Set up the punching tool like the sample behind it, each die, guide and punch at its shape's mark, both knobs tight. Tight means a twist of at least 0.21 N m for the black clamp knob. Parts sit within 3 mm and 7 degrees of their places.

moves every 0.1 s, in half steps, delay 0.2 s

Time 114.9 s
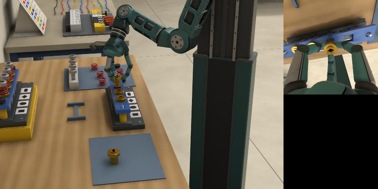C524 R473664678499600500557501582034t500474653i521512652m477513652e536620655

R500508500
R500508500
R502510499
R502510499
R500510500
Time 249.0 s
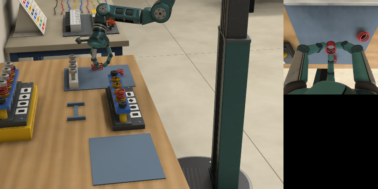C524 R448674755500600500536500593028t500477651i520512651m481511651e520620762

R521418429
R531454395
R537482374
R536492370
R536498370
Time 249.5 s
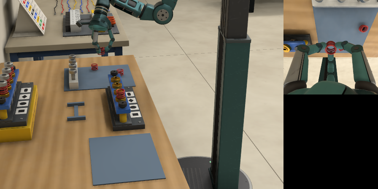C524 R454656736500600500536500593028t500477651i520512651m481511651e522621756

R536500372
R536498372
R537498374
R536498372498500501500
R536498372
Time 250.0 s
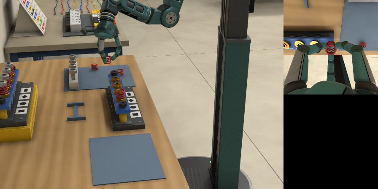C524 R462656707500600500536500593028t500477651i520512651m481511651e526621748

R536498372
R536500375
R535510384
R531522398
R521532429
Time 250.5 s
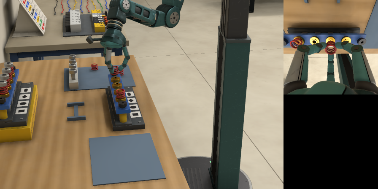C524 R472656674500600501536500593028t500477651i520512651m481511651e525618734

R512536461
R504528486
R499516498
R498508501
hold
